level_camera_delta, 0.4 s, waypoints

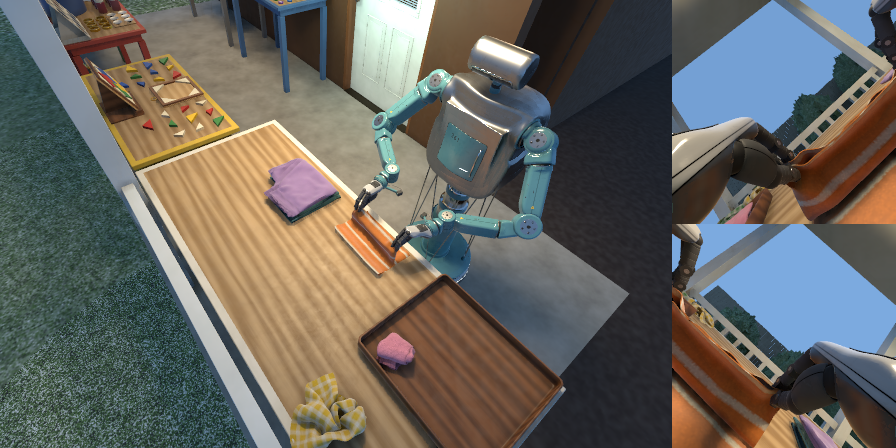R 139 1085 984, -52 70 -49, -50 -72 -49, 0, tips 14 39 125, 22 50 126, 6 50 126. L 273 1085 789, -63 70 -34, 62 72 32, 0, tips 19 -39 126, 26 -51 126, 4 -47 125. Base. Camera 1970, 3 77 64, 100 -4 0

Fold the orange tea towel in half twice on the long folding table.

R521530514500500499500t503527488i497483492m499489494 L521531513500500500500t499471487i494516492m501508495 B500500500
